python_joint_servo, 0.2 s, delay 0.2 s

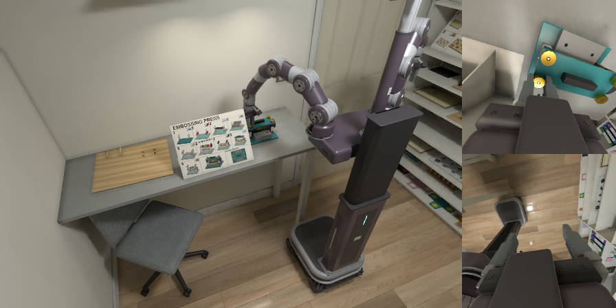R joints 59 -6 33 98 0 55 -59, 229 -469 329, 0 -1 -100, 0 -100 1, 94. L joints 26 42 25 77 0 36 -19, 470 383 115, 0 0 -100, 12 -99 0, 23. Torso joints 909. Base. Camera -841 919 1094, 73 -22 -65, -34 -94 -5
right.servo_j([1.029, -0.112, 0.569, 1.716, -0.003, 0.965, -1.028])
right.gripper.move(0.094)
left.servo_j([0.445, 0.742, 0.433, 1.344, 0.007, 0.625, -0.328])
left.gripper.move(0.023)
torso.move(0.909)
base.move(0.000, 0.000, 0.000)

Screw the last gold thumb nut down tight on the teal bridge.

left.servo_j([0.441, 0.740, 0.433, 1.344, -0.005, 0.624, -0.333])
left.gripper.move(0.038)
